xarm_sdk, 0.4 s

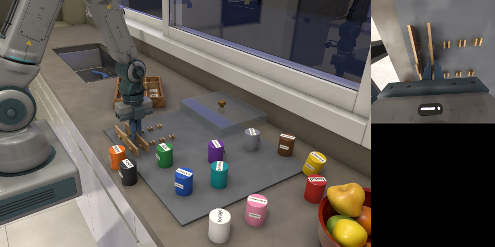R 399 18 33, 0 0 -100, 100 -4 0, 5. Base. Camera 12 -847 563, 49 74 -46, 83 -56 0
arm.set_servo_cartesian([399.0, 18.4, 33.2, 179.8, 0.0, 87.9])
arm.set_gripper_position(35)
base.move(0.0, 0.0, 0.0)

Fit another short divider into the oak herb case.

arm.set_servo_cartesian([398.6, 17.9, 83.4, 179.8, 0.0, 87.9])
arm.set_gripper_position(0)
